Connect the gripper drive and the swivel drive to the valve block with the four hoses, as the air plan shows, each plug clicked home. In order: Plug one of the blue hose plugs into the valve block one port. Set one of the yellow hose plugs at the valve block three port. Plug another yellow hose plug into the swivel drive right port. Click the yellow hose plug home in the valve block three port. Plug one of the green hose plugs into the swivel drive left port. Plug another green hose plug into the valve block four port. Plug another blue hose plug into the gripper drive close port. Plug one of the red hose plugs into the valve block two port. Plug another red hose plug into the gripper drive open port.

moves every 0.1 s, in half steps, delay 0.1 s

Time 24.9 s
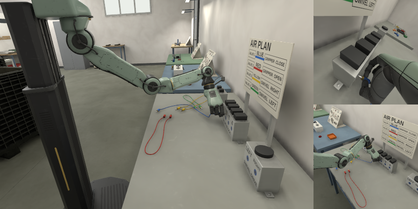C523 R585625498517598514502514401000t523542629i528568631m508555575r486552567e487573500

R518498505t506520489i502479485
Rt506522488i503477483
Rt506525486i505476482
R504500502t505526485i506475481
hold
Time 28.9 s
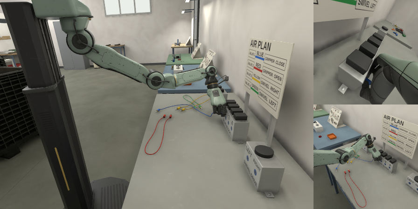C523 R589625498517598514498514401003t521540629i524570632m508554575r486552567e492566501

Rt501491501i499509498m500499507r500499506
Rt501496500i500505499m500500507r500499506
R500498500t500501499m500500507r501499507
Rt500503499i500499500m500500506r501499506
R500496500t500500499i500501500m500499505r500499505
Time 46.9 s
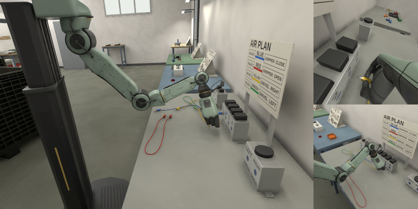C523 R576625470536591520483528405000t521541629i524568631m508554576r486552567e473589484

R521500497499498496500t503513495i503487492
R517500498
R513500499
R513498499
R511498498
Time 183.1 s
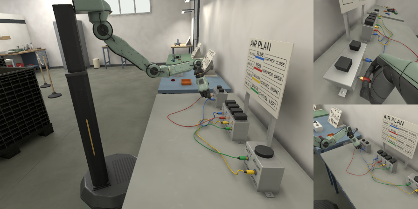C523 R594626576541590517480527406001t522541628i525567630m509554576r486552568e489568576

R511498501t504520490i502482489
Rt504522488i501479486
Rt505524486i503478485
R503500500500502500500t506525485i505477484
hold
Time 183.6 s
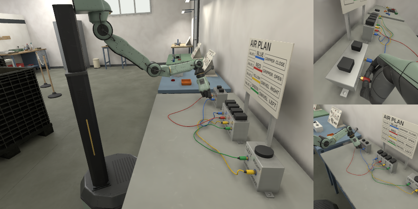C523 R595626576541589517480527406000t522541628i525567630m509554576r486552568e490567576

hold
hold
R506500497501502501500
R509500498500506503500
R511500498500508503500
R513500496500508503500
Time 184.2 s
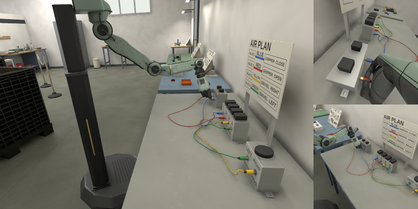C523 R596626576541590516478527406000t521541628i525567630m509554576r486552568e492565577

R514500495501508501500
R516500497501508501500
R517500495
R519500494500504503500t506524485
R520500495500504500500
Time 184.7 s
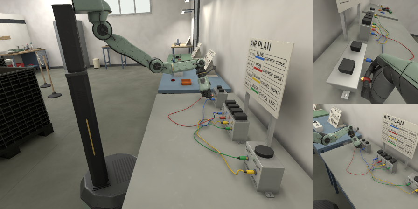C523 R596626576540590514472527408000t520541628i525568630m509554576r486552568e495561578

R520500495
hold
R514500495
R516500497
hold
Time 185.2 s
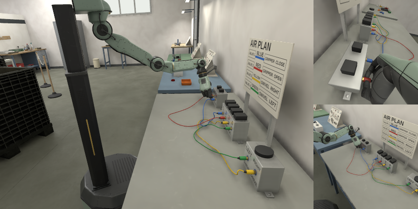C523 R598626575541590513470527408000t519541627i525568630m509554576r486552568e497558578

R516500497
hold
hold
R510500496
R504500499500498500500
R500500500500492500500
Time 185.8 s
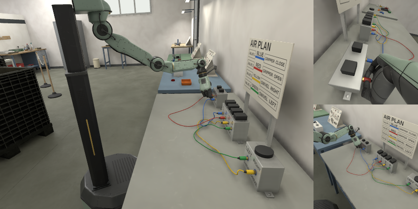C523 R598625575541590514471527408000t518542628i525568631m509554576r486552568e497559578

R494500500501490499500
R496500501501494499500
R496500501500498500500
hold
hold
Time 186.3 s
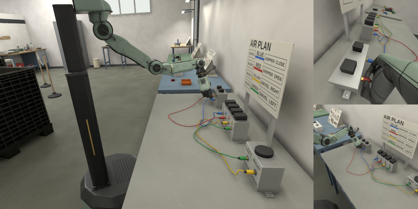C523 R597626575541590516476528407000t520541628i525567630m509554576r486552568e493563577

hold
R499500501t502513494i502487493
R501500501t499500500i500499500
Rt500499500i500501500
hold
R501502501t501499499
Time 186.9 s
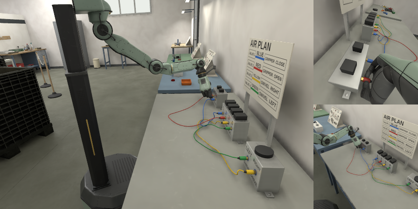C523 R597625575541590516476528407003t520540628i524569631m509554576r486552568e494563577

Rt501499500i500500499
Rt501495500i500505500m500500501r500500501
R500500500t502492501i499510500m500499506r500498505
Rt502495501i499509500m499498509r500497508
Rt501500500i499504500m499498509r500497508
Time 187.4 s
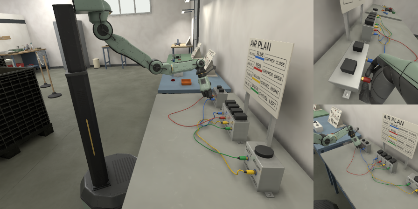C523 R597626576541590516476528407012t522533628i524576630m509553580r487550571e494563577

Rt500503500i500499500m499500507r500499506
Rr500500504
Rm500501503
hold
R500494500t500496500i499504500
R497480500t500492500i499508500
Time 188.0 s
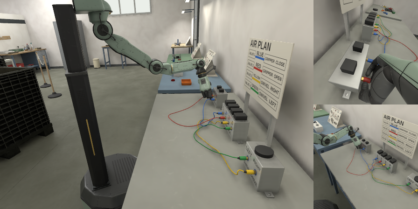C523 R597625575541590516476528407010t522535629i524577630m508552589r487549579e494563577

R489470499497500500500t500489502i499510500
R476464503493498501500t500492501i499507500
R457464506487498504500t500496500
R443464508481498506500t500499499
R430466509477498507500
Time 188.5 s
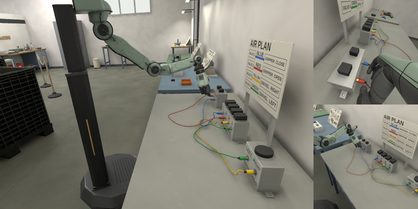C523 R592617576540591512477522405027t522524630i522588631m508552589r487549579e489567578

R426466510477498507500
R433468509478498506500
R446474505481500506500
R466484504488500505500
R486494502
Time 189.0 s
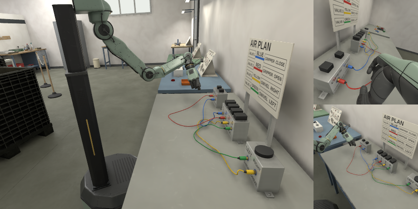C523 R574608577535593494478502403027t522524629i522588631m508552589r487549579e478576582

hold
hold
hold
hold
hold
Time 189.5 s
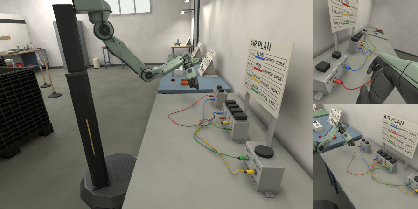C523 R572607577534594493478500402027t522524629i522588631m508552589r487549579e477577583

hold
hold
hold
hold
hold
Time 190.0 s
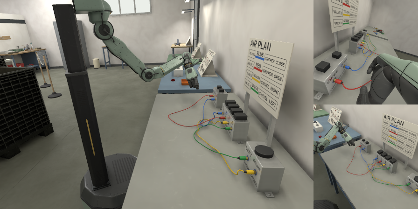C523 R572608577534594493478500402027t522524629i522588631m508552589r487549579e477577583

done
